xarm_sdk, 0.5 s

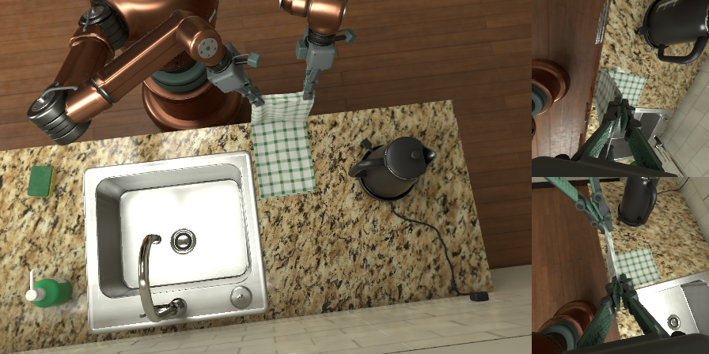R 569 -139 1164, 45 16 -88, 69 -69 22, 2. L 664 -40 1163, 16 -33 -93, 67 -66 34, 2. Camera 852 -467 2238, -12 16 -98, 79 62 0
right.set_servo_cartesian([569.2, -139.3, 1164.2, 165.7, -25.0, 50.9])
right.set_gripper_position(13)
left.set_servo_cartesian([663.9, -40.0, 1163.2, 159.7, 6.6, 42.9])
left.set_gripper_position(14)

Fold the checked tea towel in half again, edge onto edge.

right.set_servo_cartesian([572.1, -140.7, 1137.2, 165.9, -25.1, 50.8])
right.set_gripper_position(2)
left.set_servo_cartesian([664.9, -39.8, 1136.6, 160.0, 6.9, 42.5])
left.set_gripper_position(1)
